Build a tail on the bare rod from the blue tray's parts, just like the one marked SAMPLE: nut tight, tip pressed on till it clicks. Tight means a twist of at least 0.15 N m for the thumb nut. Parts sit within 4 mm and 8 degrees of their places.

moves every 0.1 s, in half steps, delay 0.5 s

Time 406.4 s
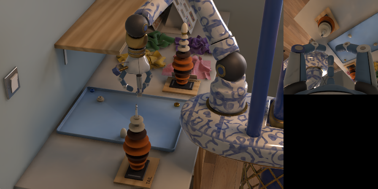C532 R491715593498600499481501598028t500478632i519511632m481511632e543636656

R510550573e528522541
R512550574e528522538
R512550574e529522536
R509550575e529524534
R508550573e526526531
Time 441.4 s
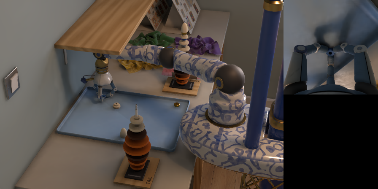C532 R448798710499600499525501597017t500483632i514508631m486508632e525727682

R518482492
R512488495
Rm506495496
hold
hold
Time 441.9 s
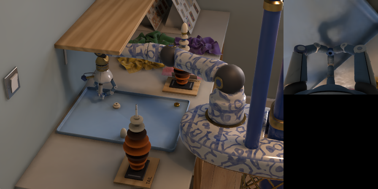C532 R449794710499600499525501597016t500483632i514508631m486508632e526726683

R515498492500496500500t500506497i493496496m507494495
R532498485500490500500i492495495m508494494
R554496478500484500500m509493494e566510537
R567496469500480500500t500507496e580514539
R577496461500478500500e587512537
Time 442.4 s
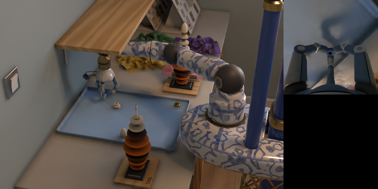C532 R451792709499600499525501597016t500483632i514507631m486508632e529725686

R579496458498478499500e583508530
R576498455497478497500e575508523
R572498454497480497500e568506517
R570496450498482499500e563506513
R570496447498482499500e560504510
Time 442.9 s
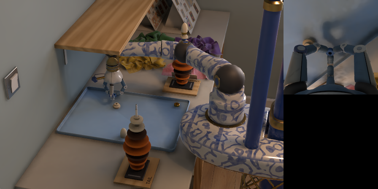C532 R465791702498600501511499599016t500483632i513507631m486507632e547727694

R569496443497482497500e554504508
R563494443497482497500e549502505
R549494453498486499500e537502503
R536496465498490499500e526502501
R519498482
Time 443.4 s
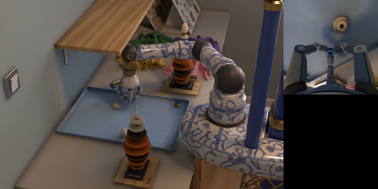C532 R484791690498600501493499600016t500483632i513507631m486507632e565728699

R508500494
hold
hold
R505488491
R511474478
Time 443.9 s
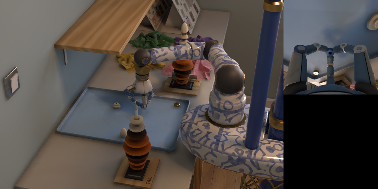C532 R495790679498600500482500598016t500483632i513507631m486507632e573729700

R519458461
R524446449e502460504
R523438443i493495496m509493493e495440503
R519436439
R510434440
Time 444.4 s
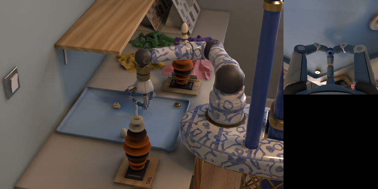C532 R496788678499600499482500598016t500483632i513507631m486507632e574728700

R505432440
R499434441
R494436437e460432488
R491436434e456428483
R493436432e453440480
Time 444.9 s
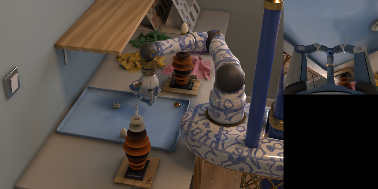C532 R501772662498600500482500598016t500483632i513507631m486507632e572715701

R489436437e451452481
R486436440e448454478
R486434437e449454474
R490436435e451454471
R490438435e452454466
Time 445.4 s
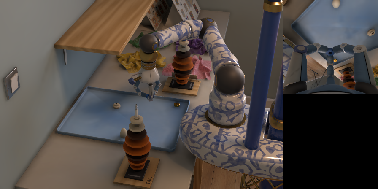C532 R500756648499600500482499598016t500483632i513507631m486507632e564702699

R487438436e452454463
R483438435e463438454
R482438436e475426446
R484436436
R490436435
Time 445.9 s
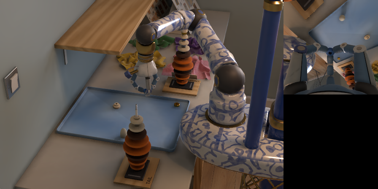C532 R497738630499600500482500598016t500483632i513507631m486507632e549686690

R492440437
R492446437e480452447
R490456433e485448441
R490468427
R492484418
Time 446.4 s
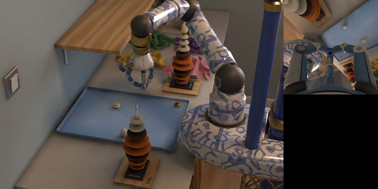C532 R494723614499600500482500598016t500483632i513507631m485507632e542672679

R490496414e465480437
R492506421i494495495e464490444
R494512434e470496455
R497524460
R498530485
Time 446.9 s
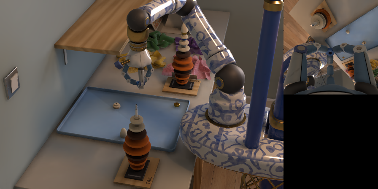C532 R491712596499600500482500598016t500483632i513507631m485507632e536660664

R498520499
R500508500
hold
hold
R496500499
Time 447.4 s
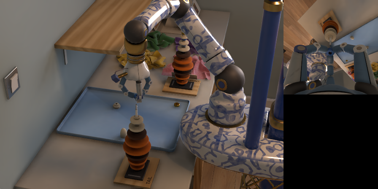C532 R490715580499600500482500598016t500483632i514506631m486507632e528656650

R494504498
R495506496
R498506496
hold
hold
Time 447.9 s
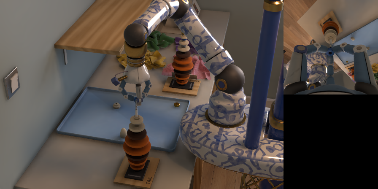C532 R490717580499600499482500598016t500483632i514506631m486507632e527657650

hold
R500500503i491496494m510496494
R502500504
R502500504
R503502503
R502504501
R500506500
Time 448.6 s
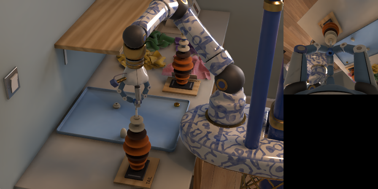C532 R489718579499600499482500598016t500483632i514506631m486507632e527657650

R500508500
R500510500
R500510500
R500512500
R500512500
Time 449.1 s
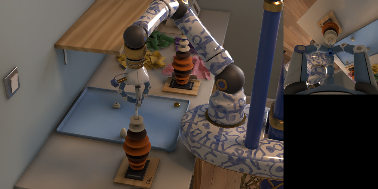C532 R489719580499600499482500598016t500483632i514507631m486507632e527657650

R500510500
R500510500
R500512500
R500512500
R500512500
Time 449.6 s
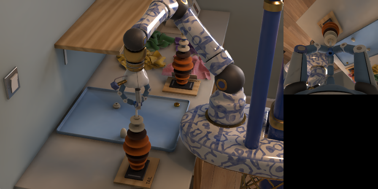C532 R489721580499600499482500598016t500483632i514507631m486507632e527658651

R500512500
R500512500
R500512500
R502512501
R502510501
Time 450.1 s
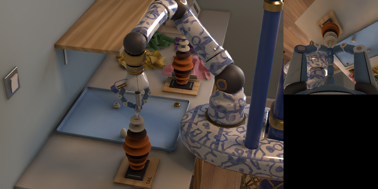C532 R489725580499600499482500598016t500483632i514507631m486507632e526658651

R500510500
R500512500
R500512500
R500510500
R500512500
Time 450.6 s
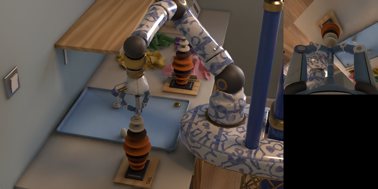C532 R489728580499600499482500598016t500483632i514507631m486507632e526659651

R500510500
hold
hold
hold
R500500500
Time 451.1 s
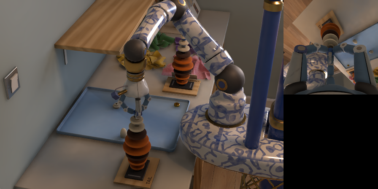C532 R489731580499600499482500598016t500483632i514507631m486507632e525659651

R500502500
R500504500
R500504500
R502504501
R500504503
R499502502
hold
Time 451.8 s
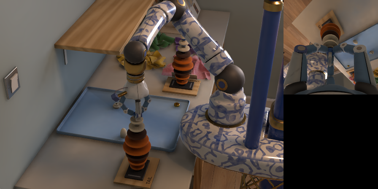C532 R489733580499600499482500598016t500483632i514507631m486507632e525660651

hold
R500500500
hold
hold
hold
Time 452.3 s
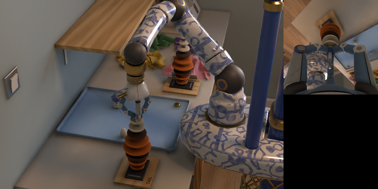C532 R489733580499600499482501598016t500483632i514507631m486507632e525660651

hold
Rt500503498i495498497m505497497
Rt500501500i499500500m501500500
Rt500499500i501500500m499500500
Rt500498500i502501500m499501500
Rt500497500m498501500
Rt500497500i502501500m498501500
Rt500497500i503502500m497502500
Ri503502500
Ri502502500
Rm499501500
Ri501501501
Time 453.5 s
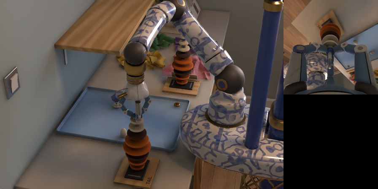C532 R489733580499600499482500598020t500481632i515508632m484508632e525660651

Ri501501501
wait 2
R500482500t500494500i505503500m495503500
R501462498t500492500i507504500m493504500
R501440498
R500426503e514484496
R499426510i501501500e516488500
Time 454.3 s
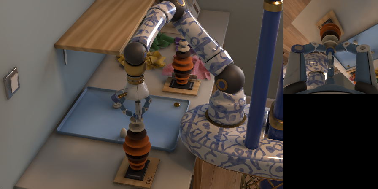C532 R489733580499600499482500598028t500478632i519511633m481511632e525660651

R501436523e519490509
R507458543e527496527
R513478564e534502546
R516496578e541510557
R519508581e541516560
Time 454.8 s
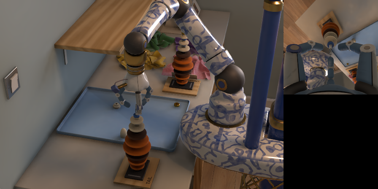C532 R489720580499600499482501598043t500470632i526515633m474514632e529656650

R520528574e536524559
R521546567e532528555
R522558559e530530553
R522560557e530530548
R517550544
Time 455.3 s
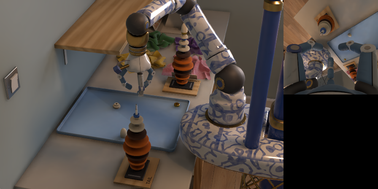C532 R492713594498600499482501598044t500470632i526515633m474515632e538657663

R509534532
R502516515
R500506506
R500500500
hold
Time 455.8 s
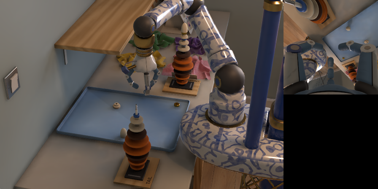C532 R497724609499600499482501598044t500470632i526515633m474515632e545663674

hold
hold
R499500502
R492506515e501514511
R483518541499498502500e505534528
R472532568497498503500e511554545
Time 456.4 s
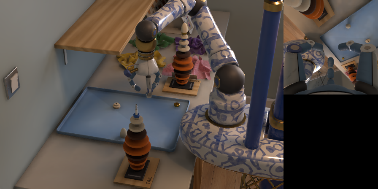C532 R498729614499600499482500598044t500470632i526515633m474515632e548666677

R467548596499500504500e519574557
R468568615e528596562
R474586629502502504500e538614563
R485602636e549628559
R499614635e557638550
R514624624e563642534
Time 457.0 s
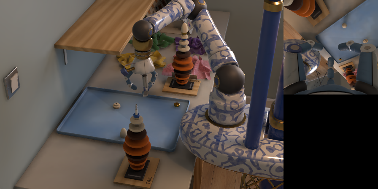C532 R494734624498600498481502598044t500470632i526515633m474515632e549672683

R524624603504500498500
R531618583e555628503
R532604563505500497500e548630494
R531588543e540606487
R524564527504500498500e530566487
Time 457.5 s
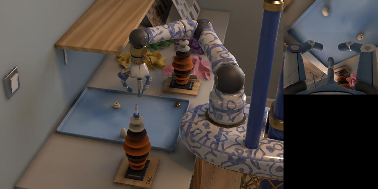C532 R489759658496600497482502598044t500470632i526515633m474515632e559703698

R517538515e518542489
R506516505
R502504501501500498500
hold
hold
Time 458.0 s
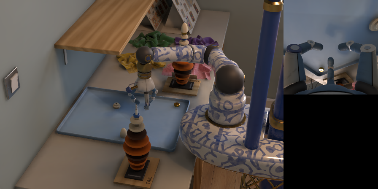C532 R497786675498600499482501598044t500470632i526515633m474515632e574734699

R485500505e488482505
R465500512e474460509
R440502519e452444509
R424502523e436452503
R417502528e427474495
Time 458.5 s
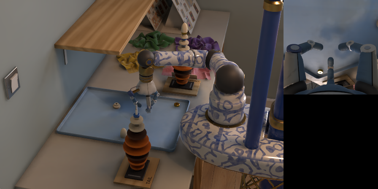C532 R498790677499600499482501598044t500470632i526515633m474515632e576739698

R417502531e430490489
R417504531e431494485
R420504531e434494482
R438500525e448496484
R457498518
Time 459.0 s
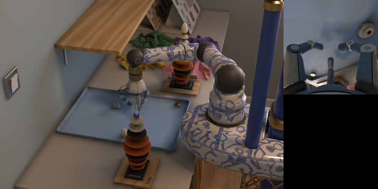C532 R483790682500600499482501598044t500470632i526515633m474515632e562729699

R479498508
hold
hold
R500500500502498501500
hold
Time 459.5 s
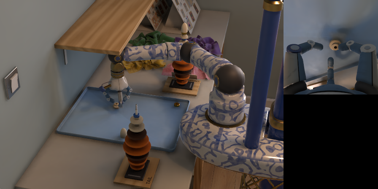C532 R466791688500600499482501598044t500470632i526515633m474515632e548728695

hold
hold
R499504502
R497508503
R496510502
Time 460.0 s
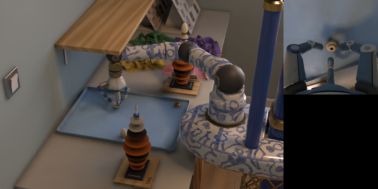C532 R464791689499600500481500598044t500470632i526515633m474515632e546727694

R497510500
R498510499
R500512500
R500512500
R500510500
R502508501
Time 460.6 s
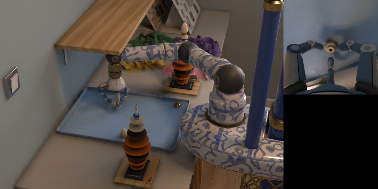C532 R464792689499600500481500598044t500470632i526515633m474515632e546728694

R502506501
R502506501
R500506500
R501506498
R501506498
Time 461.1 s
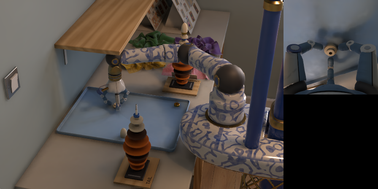C532 R464795689499600500481500598044t500470632i526515633m474515632e545729694

R500508500
R499508502
R500500500
Ri498499500m502499500
Rt500503499i494496497m507497497
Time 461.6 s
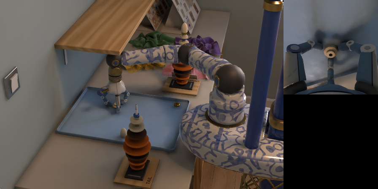C532 R464797689499600500481500598044t500470632i526515633m474515632e546730694

Rt500506498i490494495m511494495
Rt500508497i490495495m510495495
Rt500507498i492496497m508495497
Ri494497499m506497499
Rt500503499i497498500m503498500
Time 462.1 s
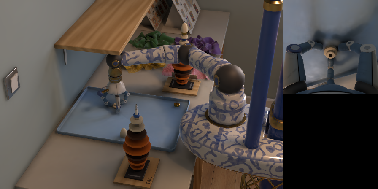C532 R464797689499600500481500598042t500470632i525514632m475514632e546730694

Rt500504499i495497499m505497499
Ri495497497m505497497
R500502500
hold
hold
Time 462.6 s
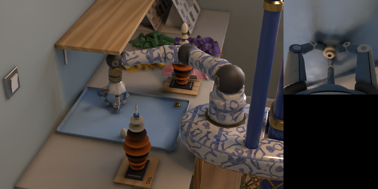C532 R464797689499600500481500598030t500475631i519511631m481511631e546730694

R500500500
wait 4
R500496500
R500490500
R503486500
R507482498
R515480495
R519482493
R515488495
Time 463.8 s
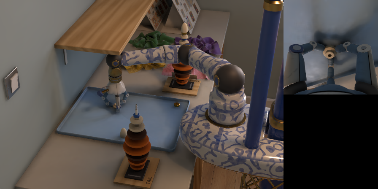C532 R464797689499600500481500598030t500475632i519510630m481511630e546729694

hold
hold
Ri494498498
R503500500t500505498i493498497m506496497
R511500496t500506497i492497496m507495496
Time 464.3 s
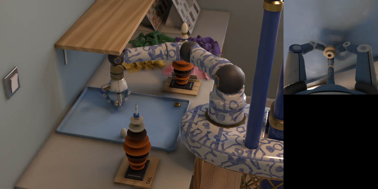C532 R467793688499600500481500598030t500475632i519510630m481511630e548727695

R525498490m508495496e522508506
R544496483e539510510
R561496476e553506515
R568494474498502499500e559502515
R568490474e556502512
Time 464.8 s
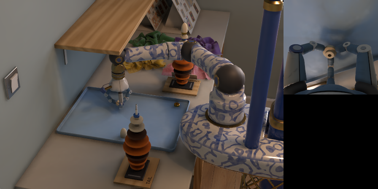C532 R468792688499600500481500598030t500475632i519511631m481511630e549727695

R568490474e556500509
R568494474e556502506
R554496478e544500504
R536498483e528502501
R518498492
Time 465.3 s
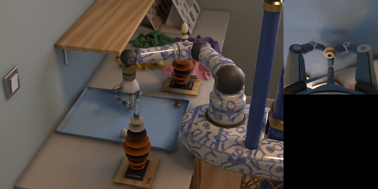C532 R481791683498600500482500598030t500475632i518511630m481511630e560728698

hold
hold
hold
R505488491
R513474479
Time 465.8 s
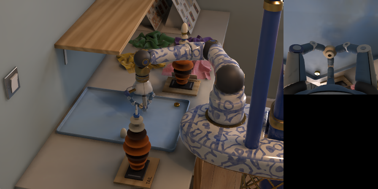C532 R495790677499600500482500598030t500475632i518511630m481511630e573728700

R519452466
R523436456
R521430449e496444505
R515432444
R505434440
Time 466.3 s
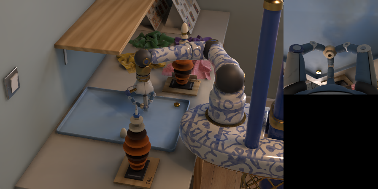C532 R496788676499600500482500598030t500475632i518511630m481511630e573728700

R497434439
R493436438
R492438437e457436489
R491438434e459424483
R490436435
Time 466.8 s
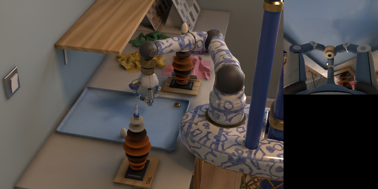C532 R500770662499600500482500598030t500475632i518511630m481511631e571714701

R492438437
R492438440
R493436438e456458477
R493434438e454458473
R492434437e454456468
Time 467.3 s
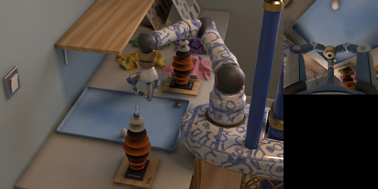C532 R499756648499600500482499598030t500475632i518511630m481511631e562701698

R489436437e458448460
R487436436e473428452
R489438434e477428448
R489438434i492496495m509496495e473444449
R489440437e468458451
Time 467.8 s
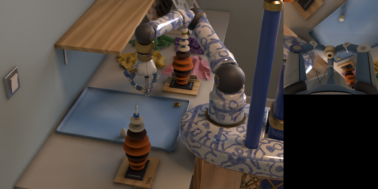C532 R497739631499600500482500598030t500475632i518511630m481511631e551688692

R492442437e468462451
R491446434e481450443
R491456428e490442435
R489470424e483454435
R488484420e469470438
